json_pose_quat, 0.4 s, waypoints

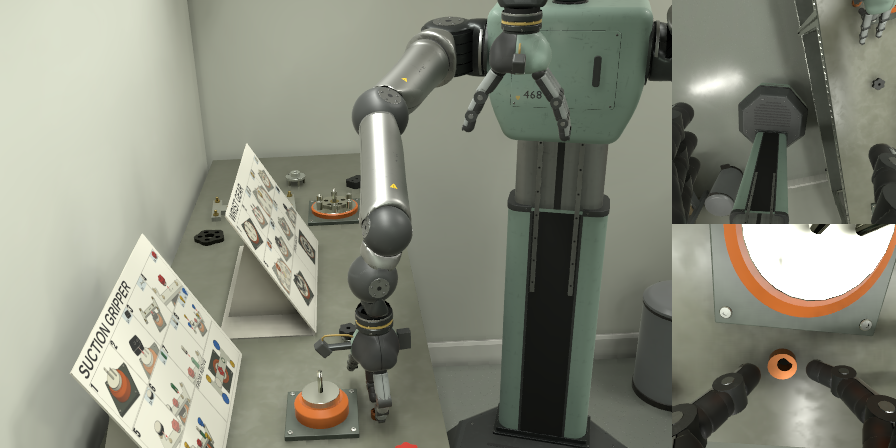R 681 -241 27, 0 0 -100, -88 -47 0, 34, tips 0 -27 145, 23 100 131, 0 25 147, -23 100 132. L 482 -55 451, 0 0 -100, 0 -100 0, 126, tips 0 76 145, 23 -74 147, 0 -74 147, -23 -74 147. Base. Camera 1694 52 826, -86 -30 -41, -30 95 -5
{"right": {"position": [0.681, -0.241, 0.027], "rotation": [0.000, -0.858, 0.514, 0.001], "gripper": 0.034, "thumb": [0.000, -0.027, 0.145], "index": [0.023, 0.100, 0.131], "middle": [0.000, 0.025, 0.147], "ring": [-0.023, 0.100, 0.132]}, "left": {"position": [0.482, -0.055, 0.451], "rotation": [0.001, -1.000, 0.000, 0.001], "gripper": 0.126, "thumb": [0.000, 0.076, 0.145], "index": [0.023, -0.074, 0.147], "middle": [0.000, -0.074, 0.147], "ring": [-0.023, -0.074, 0.147]}, "base": [0.000, 0.000, 0.000]}

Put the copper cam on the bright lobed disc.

{"right": {"position": [0.681, -0.241, 0.015], "rotation": [0.000, -0.858, 0.514, 0.000], "gripper": 0.022, "thumb": [0.000, -0.021, 0.145], "index": [0.023, 0.102, 0.129], "middle": [0.000, 0.018, 0.147], "ring": [-0.023, 0.102, 0.130]}}
